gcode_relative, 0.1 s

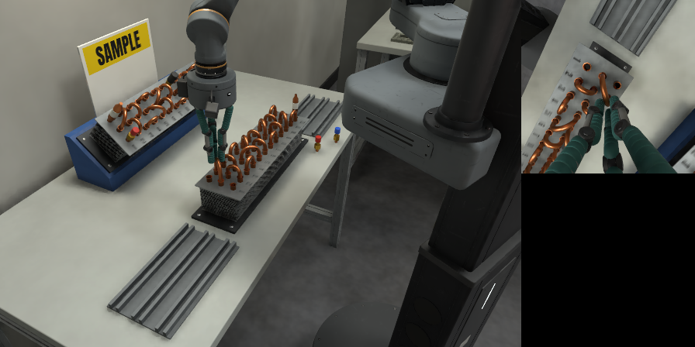R 398 291 143, -1 3 -100, -17 98 3, 11. Base. Camera -292 692 678, 64 -49 -60, -61 -79 0

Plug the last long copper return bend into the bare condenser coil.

G91 G1 X-0.1 Y0.2 Z-2.3 A0.0 B0.0 C0.0 S0.0
